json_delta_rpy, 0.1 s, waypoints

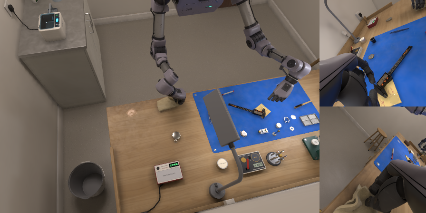R 453 -196 19, 10 1 -99, -12 99 0, 0, tips 14 35 125, 21 49 125, 5 50 126, -11 48 122, -28 49 109. L 613 336 114, 1 -1 -100, -58 81 -2, 4, tips 15 -33 108, 22 -60 109, 5 -44 74, -11 -40 66, -27 -38 59. Base. Camera 1087 -490 1178, -46 13 -88, 23 97 2

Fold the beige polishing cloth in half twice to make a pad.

{"right": {"position": {"x": 0.6, "y": -0.4, "z": 8.8}, "rotation": {"roll": -0.3, "pitch": 0.0, "yaw": 0.0}, "grip": 0.01, "thumb": {"thumb_x": 3.0, "thumb_y": 25.3, "thumb_z": -9.2}, "index": {"index_x": -1.0, "index_y": -13.1, "index_z": -5.0}, "middle": {"middle_x": 0.0, "middle_y": -7.1, "middle_z": -3.4}, "ring": {"ring_x": -0.5, "ring_y": 0.4, "ring_z": -0.3}, "little": {"little_x": -0.2, "little_y": -0.1, "little_z": 0.0}}, "left": {"position": {"x": 0.2, "y": -0.4, "z": 0.0}, "rotation": {"roll": -0.5, "pitch": -0.2, "yaw": 0.4}, "thumb": {"thumb_x": 0.0, "thumb_y": 1.2, "thumb_z": 0.0}, "index": {"index_x": 0.3, "index_y": 0.0, "index_z": 0.0}, "middle": {"middle_x": 0.0, "middle_y": 0.5, "middle_z": -0.4}, "ring": {"ring_x": -0.2, "ring_y": -0.3, "ring_z": -0.5}, "little": {"little_x": -0.3, "little_y": -0.1, "little_z": -0.5}}, "base": {"forward": -0.6, "left": 0.0, "turn_left": 0.0}}
